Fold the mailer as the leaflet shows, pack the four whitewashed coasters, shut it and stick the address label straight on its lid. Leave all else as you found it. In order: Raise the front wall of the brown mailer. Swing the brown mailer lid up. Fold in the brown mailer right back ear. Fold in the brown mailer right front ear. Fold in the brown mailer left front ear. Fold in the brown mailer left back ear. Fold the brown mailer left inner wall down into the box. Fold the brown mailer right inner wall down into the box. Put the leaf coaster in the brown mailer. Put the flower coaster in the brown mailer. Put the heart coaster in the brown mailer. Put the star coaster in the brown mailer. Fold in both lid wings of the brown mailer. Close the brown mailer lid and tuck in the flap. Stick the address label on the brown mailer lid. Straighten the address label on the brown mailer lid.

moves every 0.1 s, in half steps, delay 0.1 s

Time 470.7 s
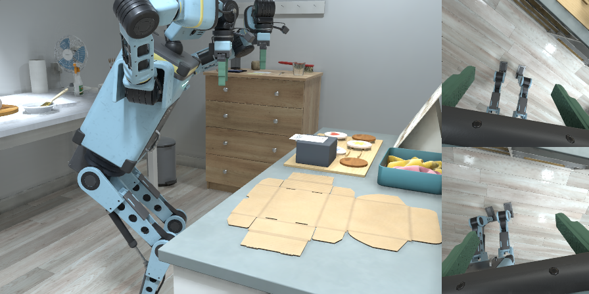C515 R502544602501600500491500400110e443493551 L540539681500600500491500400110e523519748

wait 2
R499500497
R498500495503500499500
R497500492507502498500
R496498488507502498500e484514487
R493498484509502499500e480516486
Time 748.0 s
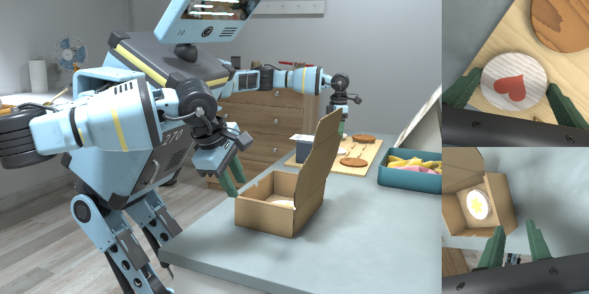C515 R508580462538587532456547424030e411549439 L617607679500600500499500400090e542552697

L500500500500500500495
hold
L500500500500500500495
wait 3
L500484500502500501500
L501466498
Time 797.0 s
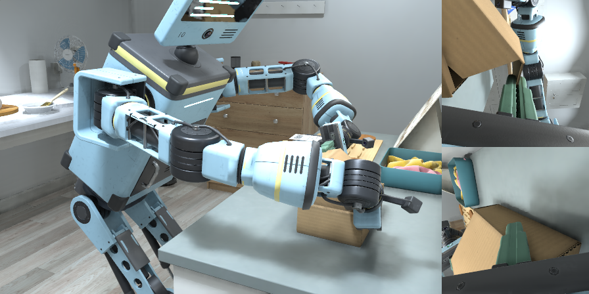C515 R583597469542557570489581442000e486560455 L563578517450501414474404514002e573542630

hold
hold
hold
L500500500500500500514
L500500500500500500507
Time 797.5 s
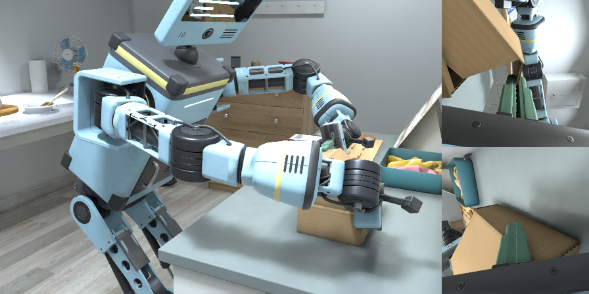C515 R583597469542557570489580442000e486560455 L563578516450501413474404514002e573542630

hold
hold
L500502500500500500508
hold
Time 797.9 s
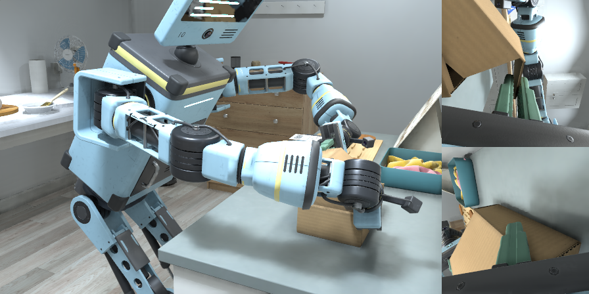C515 R583597469543557570489580442000e486560455 L563577517450501414474404514008e573542630

hold
hold
L500500500500500500514
hold
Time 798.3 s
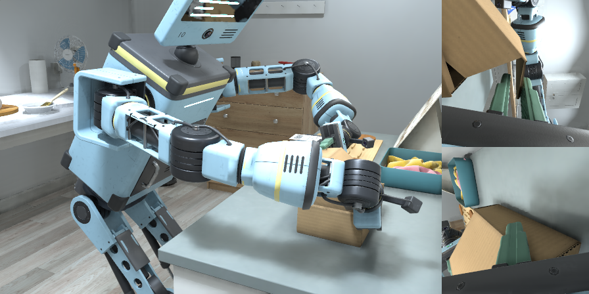C515 R583597469542557570489580442000e486560455 L563578517450501413474404514023e573542630

hold
hold
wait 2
L502490507
L506484517
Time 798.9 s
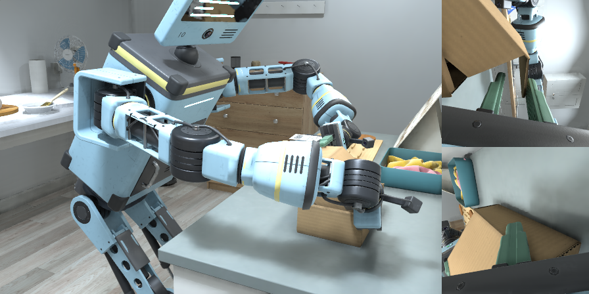C515 R583597469542557570489581442000e486560455 L563577517450501414474404514030e573542630

L512486530
L515490538
L512492546
L507490543
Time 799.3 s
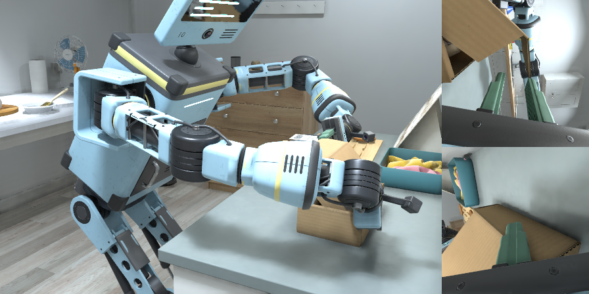C515 R583597469542557571489581442000e486560455 L566574525450501413474404514030e572539638

L502494527
hold
L500500500
hold
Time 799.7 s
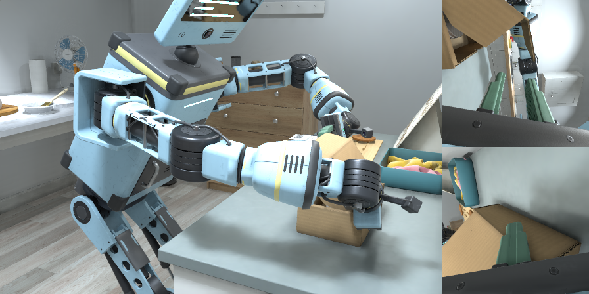C515 R583597469542557570489581442000e486560455 L566574528450501413474404514030e572538641

L500498500499498497495
L500490500501488492500e495484519
L500480500502476484494e491476535
L498474499504472480495e488478547
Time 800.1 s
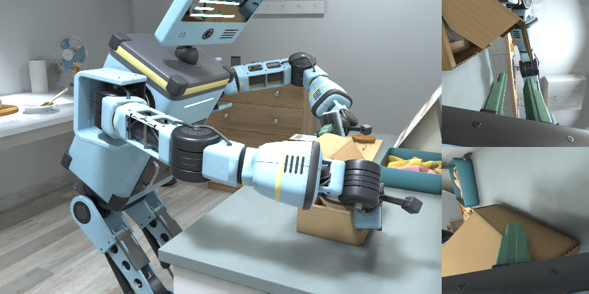C515 R583597469542557571489581442000e486560455 L566571528458504409467406511021e571536645

L496472500505472481494
L496470500507472481495
L494474500509472482495
L492474493510472480500
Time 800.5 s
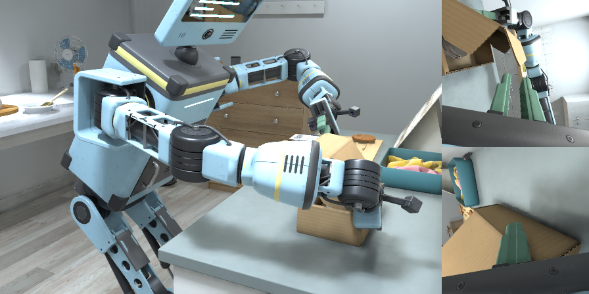C515 R583597469542557570489581442000e486560455 L565565528480514403453412497010e569534654

L489478485512472481500
L488484476515472484500
L491486469517472485497
L492484465518472486505
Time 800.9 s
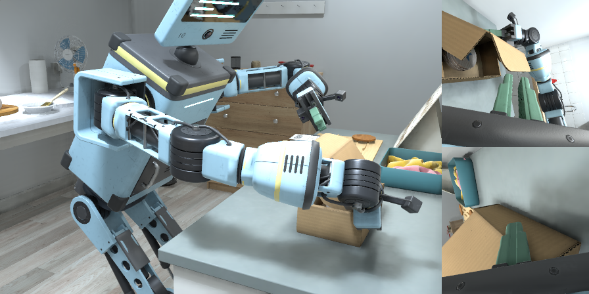C515 R583597469542557570489580442000e486560455 L562561523502526403444420477005e571546653

L490484464520474488500
L487484467521476489500
L484486468526478489497
L485488466529480492500
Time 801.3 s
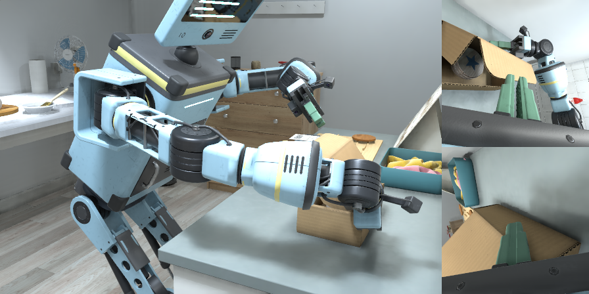C515 R583597469542557570489580442000e486560455 L560558516522540411444431455000e572539638

L484490464530482495500
L484496457530484495500
L484502453533486493500
L486506454534490496500
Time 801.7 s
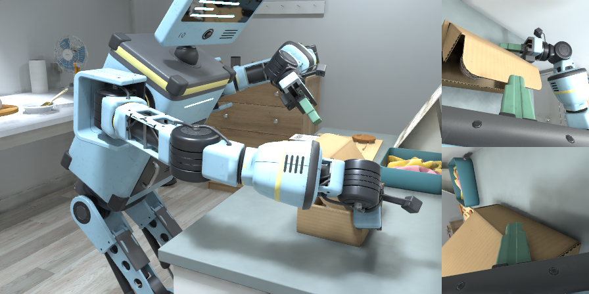C515 R583597469542557570489580442000e486560455 L556557506535558426448447434000e568525618

L484504457535492499500
L486504458535496499500
L486504458535498499500
L488504459534498500500
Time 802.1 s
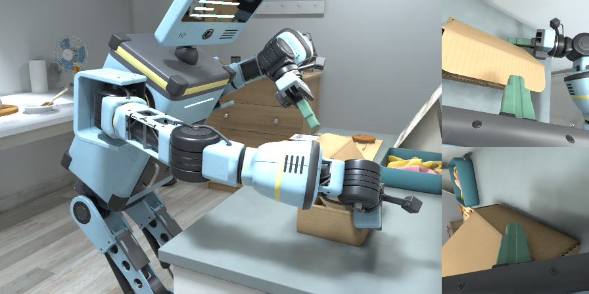C515 R583597469542557570489580442000e486560455 L553558497538575445450467420000e559518599

L491504458534500500500
L492516460535502503500
L492526465533504502500
L495518479519504501500
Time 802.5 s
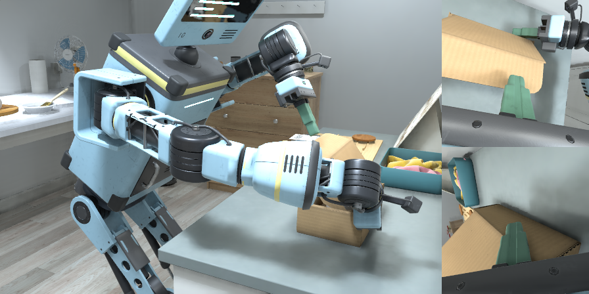C515 R583597469542557570489580442000e486560455 L551561488536587467449488415000e549518582

L500506494
hold
hold
L499512497500498500500
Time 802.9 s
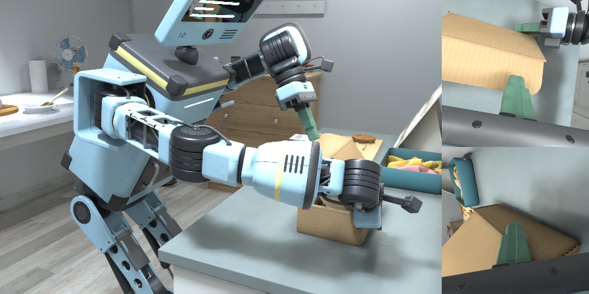C515 R583597469542557570489580442000e486560455 L551562488536588468449490415000e548519581

L498524499
L493528502
L489528506e504500501
L484532507
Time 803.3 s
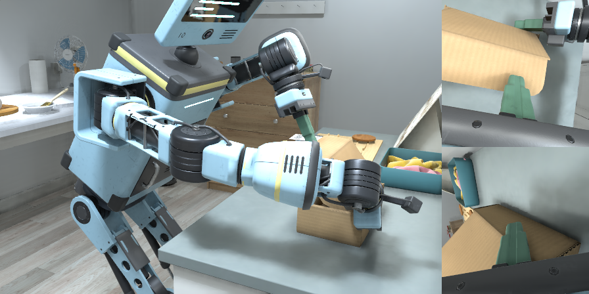C515 R583597469542557570489580442000e486560455 L550567488536588469449490414000e548520580

L486534508
L491538507
L493536506
L494534504
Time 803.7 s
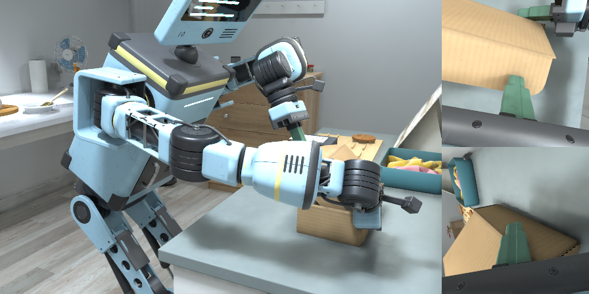C515 R583597469542557570489581442000e486560455 L547575489536588469449490414000e550522581

L497532503
L500528500
L504524500
L508518497
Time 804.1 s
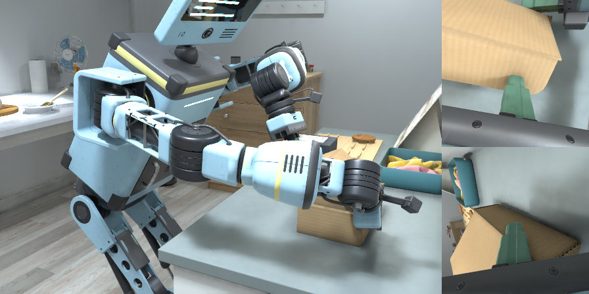C515 R583597469543557570489580442000e486560455 L547581490536588469449490414000e550525580

L511514494
L514514492
L514512491
L514510492
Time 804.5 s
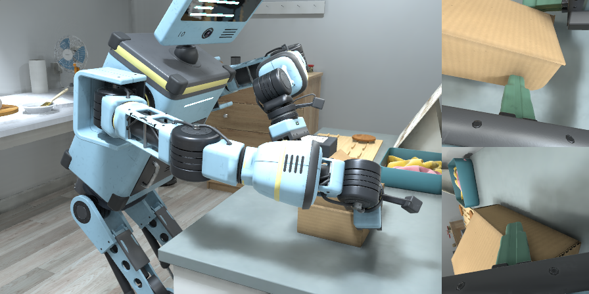C515 R583597469543557570489580442000e486560455 L549583489536588469449490414000e551527580

L512508492
L511508494
L508508495
hold
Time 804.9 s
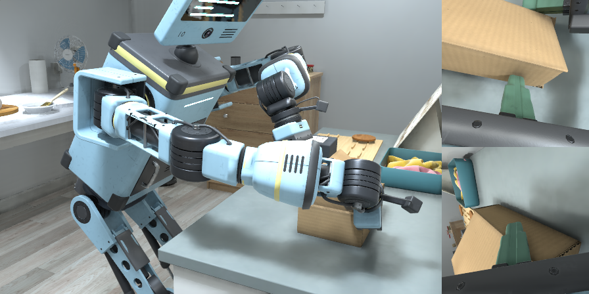C515 R583597469543557570489580442000e486560455 L550585488536588469449490414000e551528579

L504504500
hold
hold
L505508498
L505514498
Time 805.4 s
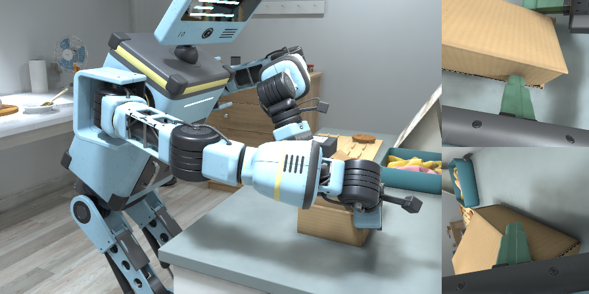C515 R583597469543557570489580442000e486560455 L550585488536588469449490414000e551529579

L504516500
L502516501
L500516500
L499516502
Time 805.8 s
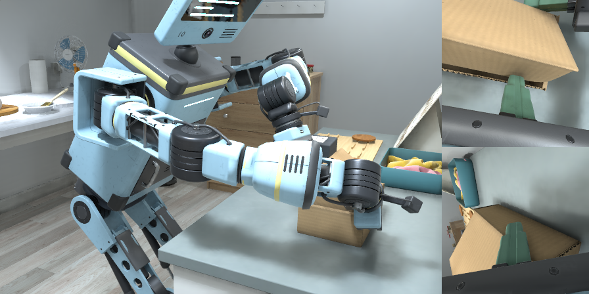C515 R583597469543557570489580442000e486560455 L550588488536588469449490414000e551530579

L497516501
L497516501
L497514501
L495512502
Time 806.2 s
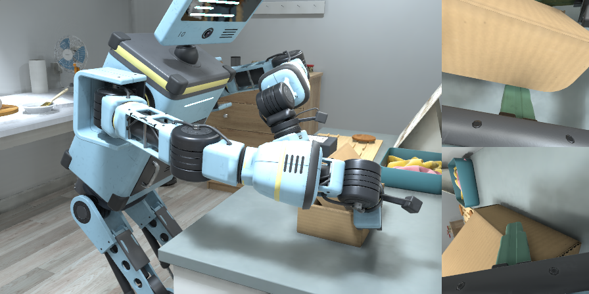C515 R583597469543557570489581442000e486560455 L550592488536588469449490414000e551532579

L495506502
hold
hold
hold
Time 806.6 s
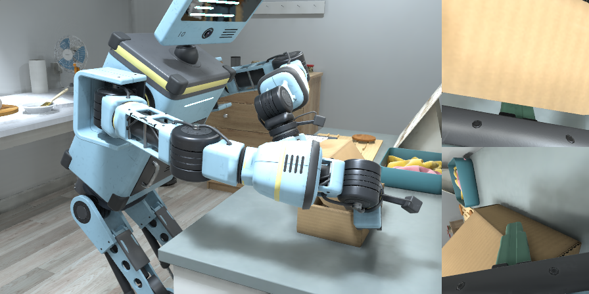C515 R583597469543557570489581442000e486560455 L549593488536588469449490414000e551532579

L483490511
L466478521500498500500
L469468518498490506500
L482464512495482513500
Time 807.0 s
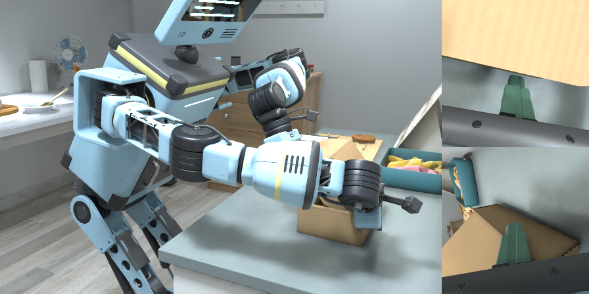C515 R583597469542557570489581442000e486560455 L544588491535588469452489413000e551528580

L488464508493478517500
L489464506492478516500
L487464506492478516500
L489466506493478517500
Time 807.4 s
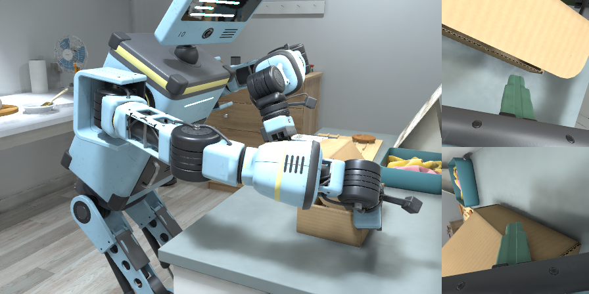C515 R583597469542557570489581442000e486560455 L541580493529590469469478407000e552526582

L497470503493478519500
L500476500492476520500
L502478501493474519500
L502476501491476518500
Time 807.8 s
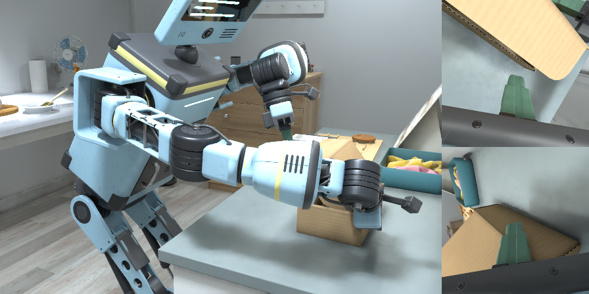C515 R583597469542557570489580442000e486560455 L541574493522592469490470405000e553525584

L502474501491476518500
L503474499493476519500
L503474499493476519500
L505474498491476518510
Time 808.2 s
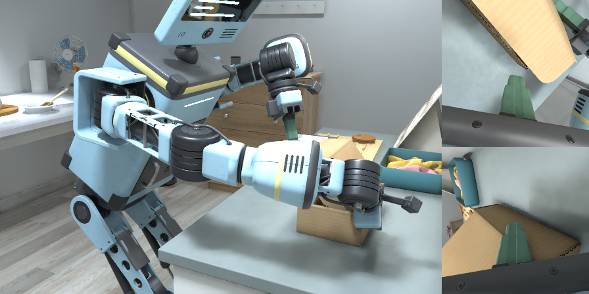C515 R583597469542557570489581442000e486560455 L541569493515593466512464407000e555525586

L510480495490474520500
L518486492490474520515
L521488489492474520500
L520488488492474520510
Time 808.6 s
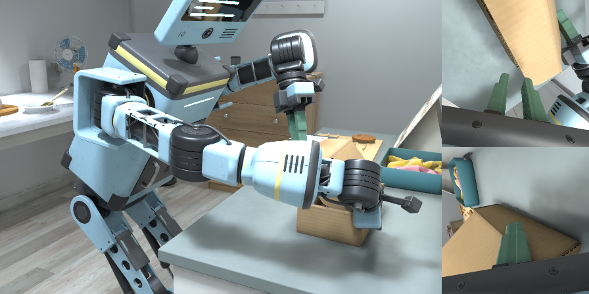C515 R583597469542557570489580442000e486560455 L545565492508592462536462415020e556526587

L515488489490474520500
L515488489490474520510e503500503
L516488487490474520500
L520490486491474518509
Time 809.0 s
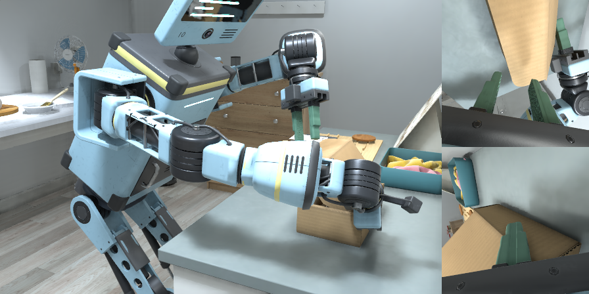C515 R583597469542557570489580442000e486560455 L548562489502590457558463427040e557527588

L527492485491476518500
L533496483493478519509
L533498481493478519500
L529500481492478516504
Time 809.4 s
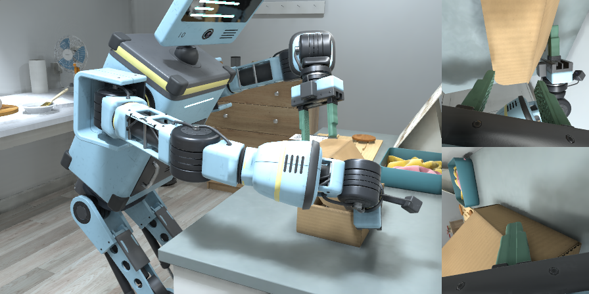C515 R583597469542557570489580442000e486560455 L555561485498587452575469441058e557529588

L521506485493482512500
L515512489495486509500
L509518493498492506500
L505524498
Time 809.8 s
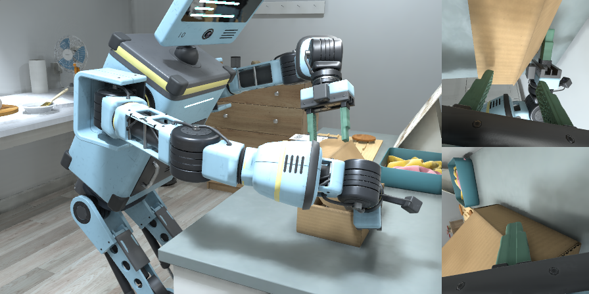C515 R583597469542557570489580442000e486560455 L559563483497585448583473450062e558532587

L496526499499500502500
L490526503501500503500
L489528506503500503500
L491530507503500503500
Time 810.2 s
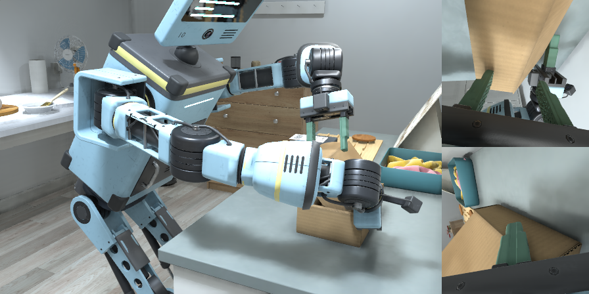C515 R583597469542557570489580442000e486560455 L557569483495586449583475450062e559535588

L494532504502500505500
L495532502
L497532503503500503500
L501530503503500503500
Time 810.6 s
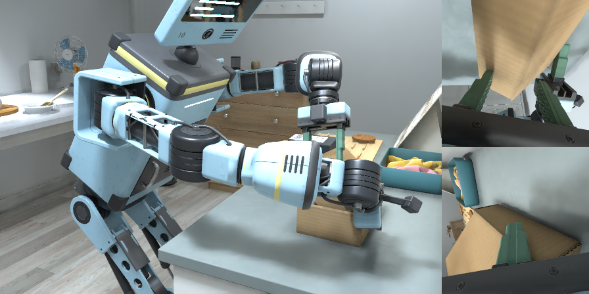C515 R583597469542557570489580442000e486560455 L556575484492586450584479450062e560539588

R500500500 L504526500
L508520497500500500495
L506514496499500497500
L505510498497500492494
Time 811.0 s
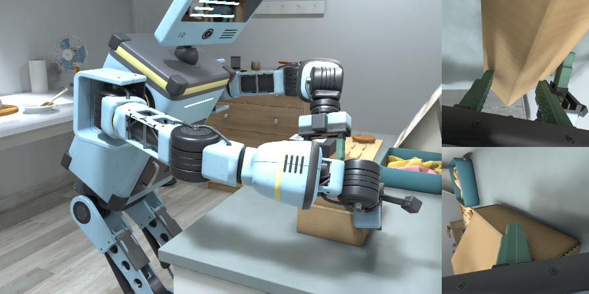C515 R583597469543557570489580442000e486560455 L557580484492586451584479450057e560541588

L503508497492500486495
L504508495489500483494
L504508495488500480496
L505508498490500481500
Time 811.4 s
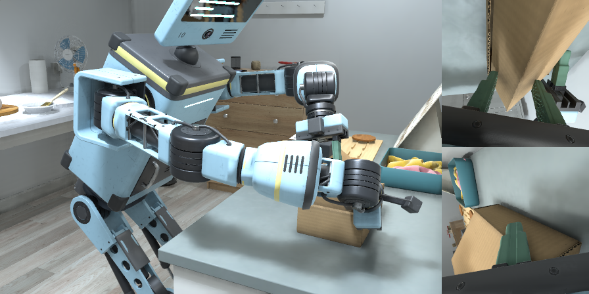C515 R583597469543557570489580442000e486560455 L557581483501583445581467452049e562541590

L503504499494500489500
L503502499
hold
hold
L503508499496498494500
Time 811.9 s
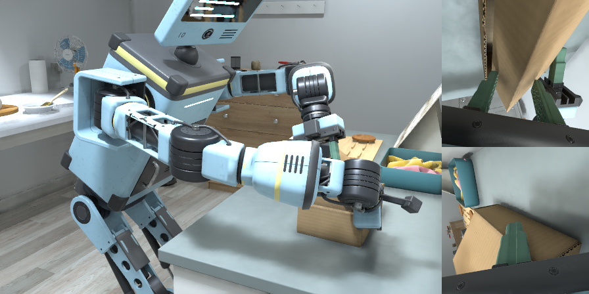C515 R583597469543557570489580442000e486560455 L557582483505582443579462452049e562540592

L503512499494498489500
L502514501494500487500
L500514500494500487500
L499514502492500486500
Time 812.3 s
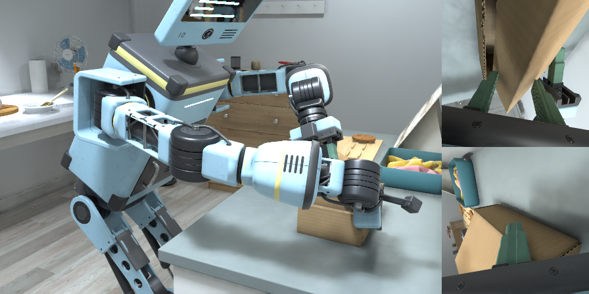C515 R583597469543557570489580442000e486560455 L557584483511579440577455454049e563540593

L497514503491500486500e505494510
L496516505492500486500
L497512503494500489500
L497506501497500492500
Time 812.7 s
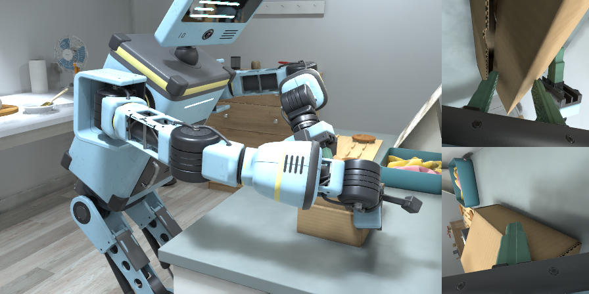C515 R583597469543557570489581442000e486560455 L556587484518574435572445457049e564540595

hold
L500502500
hold
L500502500499500502500
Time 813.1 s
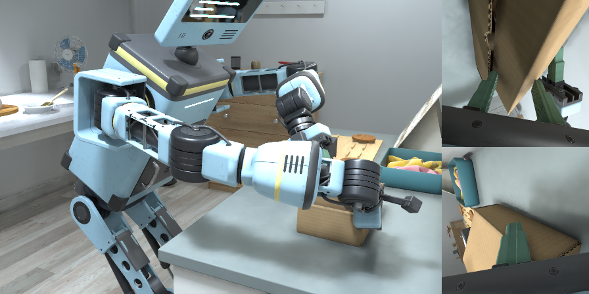C515 R583597469543557570489580442000e486560455 L556587484520573435570443458049e564540595

L499502502505500510500
L496500500512500520506
L493502502515500523500
L490500503515500523508
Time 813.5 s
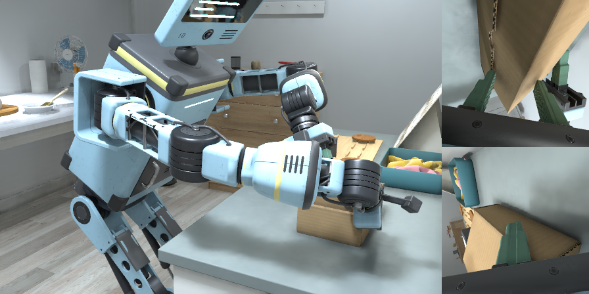C515 R583597469543557570489581442000e486560455 L555587485511579439576454454056e563540594

L488506504512500520500
L490508505507500516500
L492514505506500511500
L494514504
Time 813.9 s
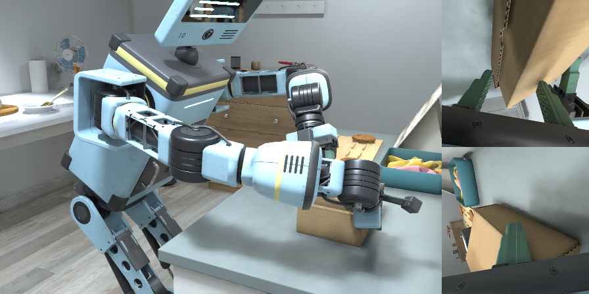C515 R583597469542557570489580442000e486560455 L553588486502583445581467452064e563542593

L495518502
L494522504
L495524502
L495524502
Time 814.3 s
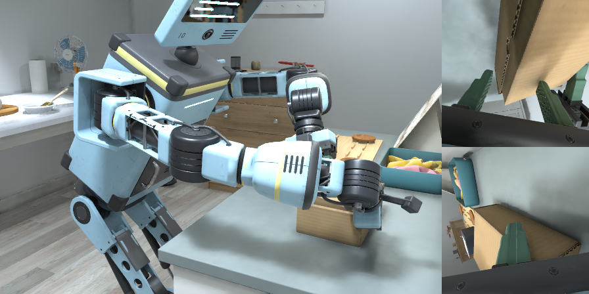C515 R583597469542557570489580442000e486560455 L552592486501584445581467452064e563544593

L497520501
L497518501
L498514499
L498512499
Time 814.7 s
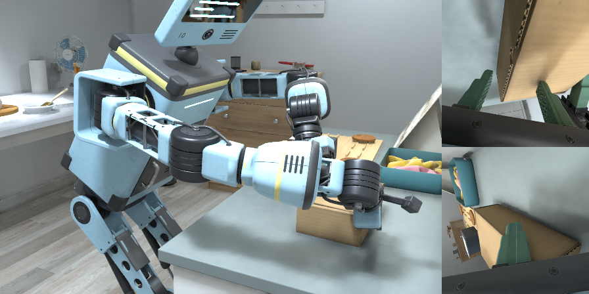C515 R583597469542557570489580442000e486560455 L552595486501584445581467452064e564546593

hold
hold
hold
L498494499
L498484499
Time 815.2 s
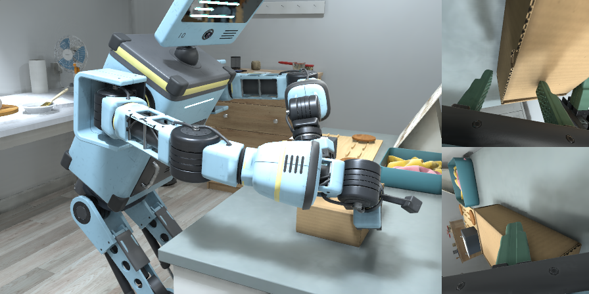C515 R583597469542557570489580442000e486560455 L552596487501584445581467452063e563546593

L499472502
L500466511
L502460518e506474517
L503460520e505468519
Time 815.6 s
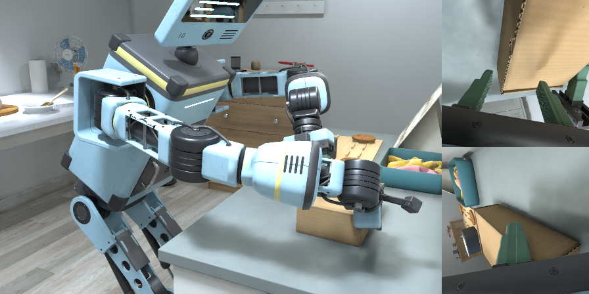C515 R583597469542557571489581442000e486560455 L552588489501584445581467452063e564542595

L501472513e504484512
Le501496503
hold
hold
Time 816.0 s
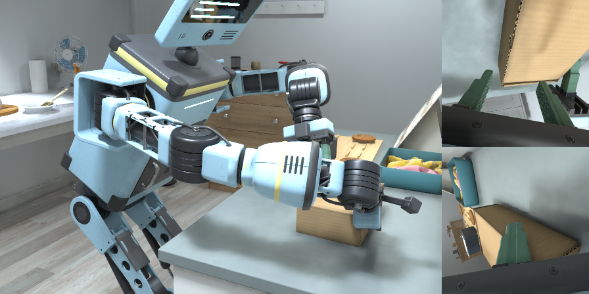C515 R583597469542557570489580442000e486560455 L552585490501584445581467452063e565539596

hold
hold
hold
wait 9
R501492492 L507488520491504490495
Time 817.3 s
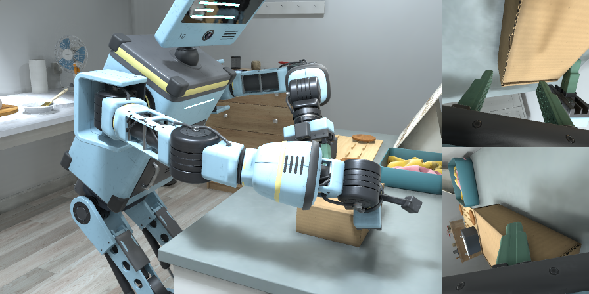C515 R583597469542557570489580442000e486560455 L552585490501584445581467452063e565539596

R502482484499500502500 L514474540481508478500
R498472482494502504500 L516468547476508473496
R495468485491504507500 L512470546476508473500
R489470483487506510500 L511470543479510472496
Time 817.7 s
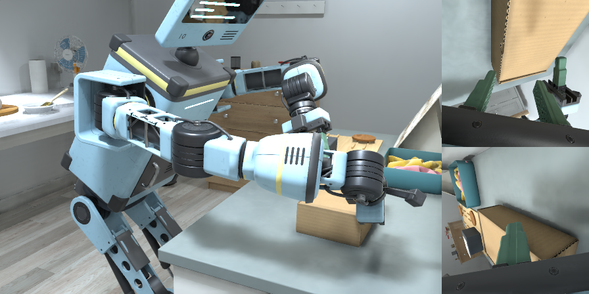C515 R582592466542561568486578439000e486556455 L555579500512572432570445454055e569536611

R489472485487508510500 L513472544479510472500
R488470482487508510500 L518476554476508473496
R484470485487506510500e488460491 L523484563478508474500
R479474494485506511500 L525486568478508474500
